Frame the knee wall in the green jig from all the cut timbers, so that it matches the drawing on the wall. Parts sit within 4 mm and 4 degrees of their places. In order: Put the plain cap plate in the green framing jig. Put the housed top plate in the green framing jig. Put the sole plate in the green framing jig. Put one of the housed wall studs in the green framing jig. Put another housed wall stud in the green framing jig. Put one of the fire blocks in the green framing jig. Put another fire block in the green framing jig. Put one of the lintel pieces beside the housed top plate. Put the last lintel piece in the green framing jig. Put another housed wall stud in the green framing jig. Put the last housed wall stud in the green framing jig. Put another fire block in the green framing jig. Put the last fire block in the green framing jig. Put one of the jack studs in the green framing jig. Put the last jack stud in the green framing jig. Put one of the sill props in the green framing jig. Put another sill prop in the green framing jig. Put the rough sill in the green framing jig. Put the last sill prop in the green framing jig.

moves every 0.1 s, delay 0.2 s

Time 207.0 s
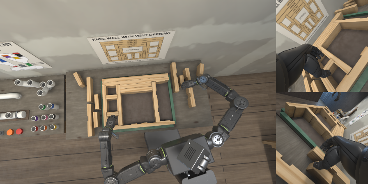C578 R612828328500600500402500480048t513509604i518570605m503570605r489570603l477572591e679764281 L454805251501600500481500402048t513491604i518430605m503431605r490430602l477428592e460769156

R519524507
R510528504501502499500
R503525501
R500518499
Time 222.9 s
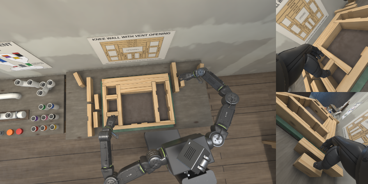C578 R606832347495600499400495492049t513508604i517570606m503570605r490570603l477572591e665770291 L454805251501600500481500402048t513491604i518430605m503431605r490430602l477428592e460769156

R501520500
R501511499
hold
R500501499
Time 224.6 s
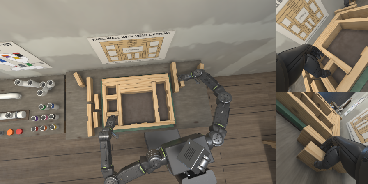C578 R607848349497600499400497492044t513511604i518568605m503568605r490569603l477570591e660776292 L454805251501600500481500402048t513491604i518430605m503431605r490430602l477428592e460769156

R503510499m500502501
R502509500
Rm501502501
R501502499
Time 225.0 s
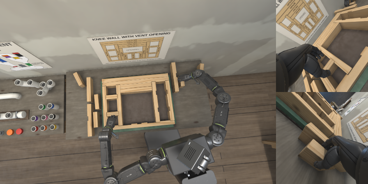C578 R608851349497600499400497492044t513511604i517568605m503567605r490569603l477570591e659778292 L454805251501600500481500402048t513491604i518430605m503431605r490430602l477428592e460769156

hold
Rm500501499
hold
Rm500500499
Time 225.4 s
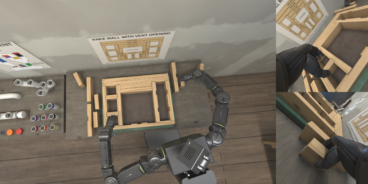C578 R608852349497600499400497492045t513511604i517568605m504568606r490569603l477570591e659779292 L454805251501600500481500402048t513491604i518430605m503431605r490430602l477428592e460769156

hold
Rt500505500i500495500m500496500r500495500l500493500
hold
Rt500505500i500495500m500496500r500495500l500494500
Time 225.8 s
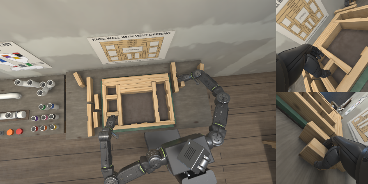C578 R608852349497600499400497492043t513512604i517567605m504567605r490567603l477568591e659779292 L454805251501600500481500402048t513491604i518430605m503431605r490430602l477428592e460769156

Rt500504500i500495500m500496500r500494500l500494500
Rt500499500i500499500m500499501r500494500l500494500
Rt501514498i500493499m500498500r500498499l500499500
Rt502530492i500487497m500496499r500496499
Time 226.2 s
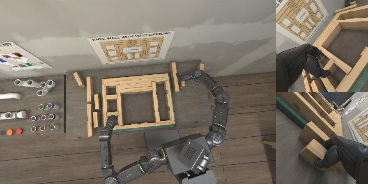C578 R608852349497600499400497492035t513514605i517562606m504562605r490562603l477560591e659779292 L454805251501600500481500402048t513491604i518430605m503431605r490430602l477428592e460769156

Rt504538485i500481494m500491497r500493498l500499500
R500499499t503536486i499480494r500493498l500497500
Rt503537485i499477493m500488496l500496500
hold
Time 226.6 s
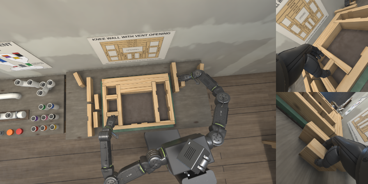C578 R608852349497600499400497492032t514517604i518562605m504562605r489561602l477560591e659779292 L454805251501600500481500402048t513491604i518430605m503431605r490430602l477428592e460769156

Rt501537485l501497500
R501500499
hold
R500498499
R500494499501499500500
R500485500501497500500
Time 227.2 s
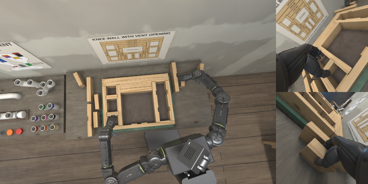C578 R608852349498600499400497492032t515517605i517562605m503561605r489560602l477558592e659779292 L454805251501600500481500402048t513491604i518430605m503431605r490430602l477428592e460769156

R500473500500496500500t500537484r501495499
R499462499500496499500
R498451499e509474500
R498445498e510469500
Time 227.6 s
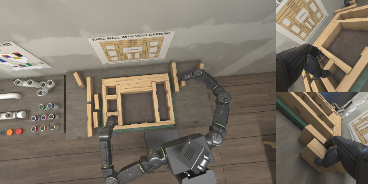C578 R608847349498600500401498489032t515517605i517562605m503561605r489560602l477558592e660777292 L454805251501600500481500402048t513491604i518430605m503431605r490430602l477428592e460769156

R498443498500499499500
R497451498t499537485
R498463499500500499500
R498477499
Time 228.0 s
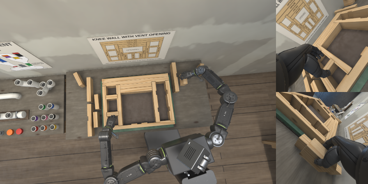C578 R606826349499600500401499487032t514517605i517562605m503561605r490560602l477558592e664765291 L454805251501600500481500402048t513491604i518430605m503431605r490430602l477428592e460769156

R500488499
Rt498537484
hold
hold
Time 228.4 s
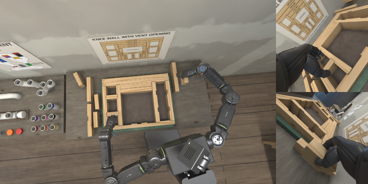C578 R606821349500600500401500487032t514517605i517561605m503561605r490560602l477558592e665763291 L454805251501600500481500402048t513491604i518430605m503431605r490430602l477428592e460769156

R498498495500502499500
R495498490500506499500
R489498481499511498500
R485499473499516498500
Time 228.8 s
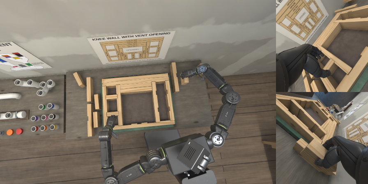C578 R605820347501600500401501490032t512516605i517561605m503561605r490560602l477559592e666763291 L454805251501600500481500402048t513491604i518430605m503431605r490430602l477428592e460769156

R481499467499520498500
R479500464499522498500e514484490
R478499462498522498500e509483493
R478499461498522498500
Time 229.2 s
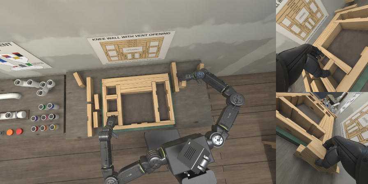C578 R599821337504600499401504512032t512516605i517561605m503561605r490560602l477559592e672759287 L454805251501600500481500402048t513491604i518430605m503431605r490430602l477428592e460769156

R477498462498522498500
R477498464497523499500
R477498468496523498500
R478498472496523498500
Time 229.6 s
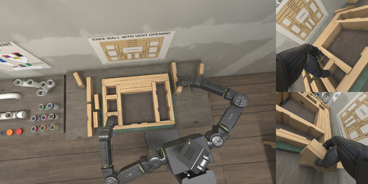C578 R591821324506600495408508538032t512516604i517561605m503561605r490560602l477559592e673753285 L454805251501600500481500402048t513491604i518430605m503431605r490430602l477428592e460769156

R477499479496522498500
R476500484496522498500
R475499491495522498500
R476498497494522498500
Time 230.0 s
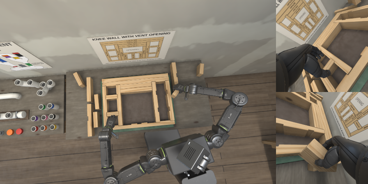C578 R583821316507599488421513560032t512516604i517561605m503561605r490560602l477559592e667750289 L454805251501600500481500402048t513491604i518430605m503431605r490430602l477428592e460769156

R475498503494522498500
R474499508494522498500e463495515
R474500511493522499500e462497514
R475500512493522499500
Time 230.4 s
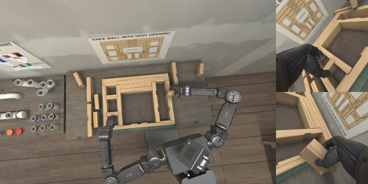C578 R574821316506598479440520578032t512516604i517561605m503561605r490560602l477559592e656748294 L454805251501600500481500402048t513491604i518430605m503431605r490430602l477428592e460769156

R476500512493521500500
R476499512493521500500
R475498513493521501500
R477499512494520501500
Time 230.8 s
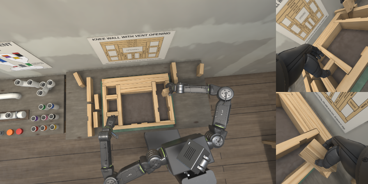C578 R566821320501596471460527587032t512516604i517561605m503561605r490560602l477559592e647748297 L454805251501600500481500402048t513491604i518430605m503431605r490430602l477428592e460768156

R482499509495515501500t501538484m501490497r500495499l500497500
R489499506497510501500
R495499503498506501500
hold
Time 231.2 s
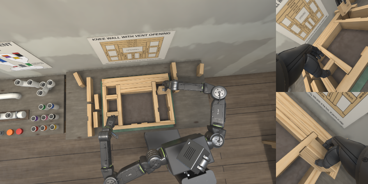C578 R557821324493593464480534592032t512516604i517561605m504561605r489560602l477559592e636750299 L454805251501600500481500402048t513491604i518430605m503431605r490430602l477428592e460768155

R501499500
R501499500501500500500
hold
hold
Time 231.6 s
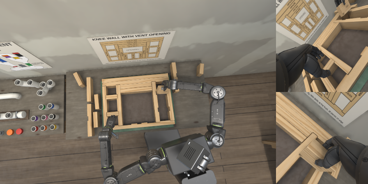C578 R556821325491593463483535592032t512516604i517561605m504561605r489560602l476559592e635750299 L454805251501600500481500402048t513491604i518430605m503431605r490430602l477428592e460768155

hold
hold
R502499499
R503499499
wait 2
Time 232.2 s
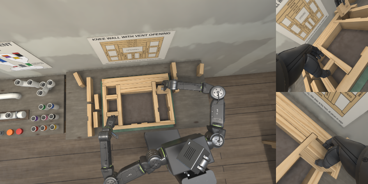C578 R557821325491593464482534592032t512516604i517561605m504561605r489560602l476559592e635750299 L454805251501600500481500402048t513491604i518430605m503431605r490430602l477428592e460768155

hold
R501503500
R501508500499500499500
R501511500e493503501
R500511499
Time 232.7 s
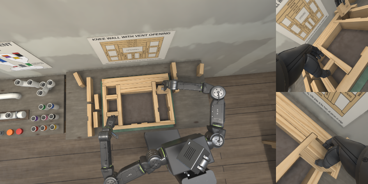C578 R557821325491593464482534592032t512516604i517561605m504561605r489560602l476559592e636750299 L454805251501600500481500402048t513491604i518430605m503431605r490430602l477428592e460768156

R500511499500499499500
R501511498
R503508499
R505504500
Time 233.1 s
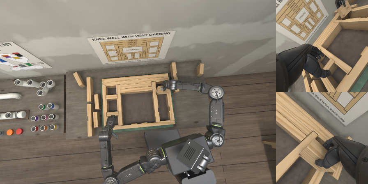C578 R556826325493593463482536592032t512516604i517561605m504561605r489560602l476559592e633752300 L454805251501600500481500402048t513491604i518430605m503431605r490430602l477428592e460769156

R506501500
R505500500
R502501499500500497500t502538484r501495500l501496499
R499502499500500494500
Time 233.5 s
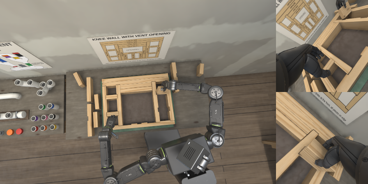C578 R557828325493593463482536592032t512516604i517561605m504561605r489560602l476559592e634753300 L454805251501600500481500402048t513491604i518430605m503431605r490430602l477428592e460769155

R496503499500500492500
R496503500501500492500r500493498
R497503502501500494500
R499501504
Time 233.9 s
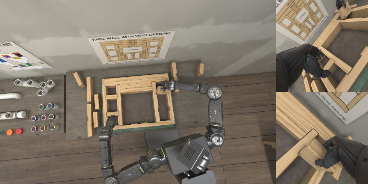C578 R557828325498593463484536592032t512516604i517561605m504561605r490560603l477559592e631753300 L454805251501600500481500402048t513491604i518430605m503431605r490430602l477428592e460769156

R500500505
R500500505501500500500
R500500500506500500500
R501500494512500501500i500479493m500492498r500495499
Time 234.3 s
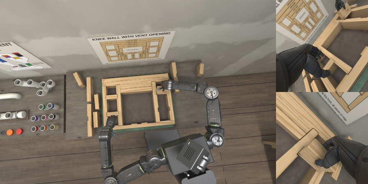C578 R556829326503593463486537592032t512516605i517560605m504560605r489560603l477558591e627753300 L454805251501600500481500402048t513491604i518430605m503431605r490430602l477428592e460769156

R502501489516500501500
R502502488518500502500e499491499
R502503487518500502500e497492499
R502504488517500502500e495494499
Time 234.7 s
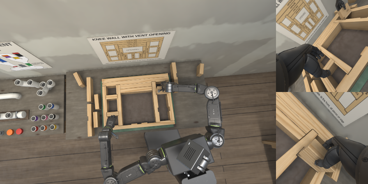C578 R556830324502597475486525596032t512515604i517560605m504560605r489559603l477558591e627751300 L454805250501600500481500402048t513491604i518430605m503431605r490430602l477428592e460768156

R502503491512500502500
hold
hold
hold
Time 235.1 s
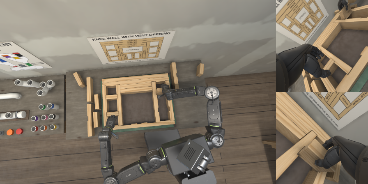C578 R556831321500600493485507599032t512515604i517560605m504560605r489559603l477558591e627749299 L454805251501600500481500402048t513491604i518430605m503431605r490430602l477428592e460769156

hold
R500504499501500496500
R500510497501500493500
R500517497501500493500
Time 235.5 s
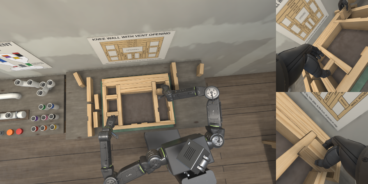C578 R556831321500600494485506599032t512515604i517560605m504560605r489559603l477558591e627749299 L454805251501600500481500402048t513491604i518430605m503431605r490430602l477428592e460769156

R500522498
R500525499
R501525499
R501525499
